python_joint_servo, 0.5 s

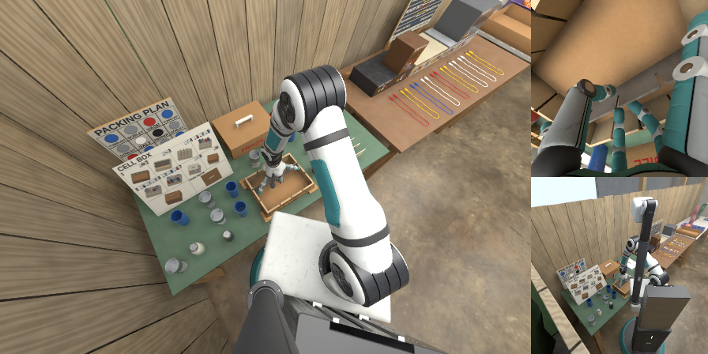R joints -38 53 111 -20 17 11, 436 259 59, 6 -8 -99, 70 72 -2, 29, tips 0 -23 146, 113 -37 129, 13 18 147, -14 18 147, -113 -37 129. Torso joints 861. Base. Camera 2 204 965, 41 10 -90, 24 -97 0
arm.servo_j([-0.657, 0.929, 1.934, -0.344, 0.299, 0.185])
arm.gripper.move(0.029)
arm.move_thumb(0.000, -0.023, 0.146)
arm.move_index(0.113, -0.037, 0.129)
arm.move_middle(0.013, 0.018, 0.147)
arm.move_ring(-0.014, 0.018, 0.147)
arm.move_little(-0.113, -0.037, 0.129)
torso.move(0.861)
base.move(0.000, 0.000, 0.000)

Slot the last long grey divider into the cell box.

arm.servo_j([-0.573, 0.774, 1.983, -0.175, 0.374, -0.071])
arm.gripper.move(0.028)
arm.move_thumb(0.000, -0.022, 0.146)
arm.move_middle(0.012, 0.016, 0.147)
arm.move_ring(-0.013, 0.017, 0.147)
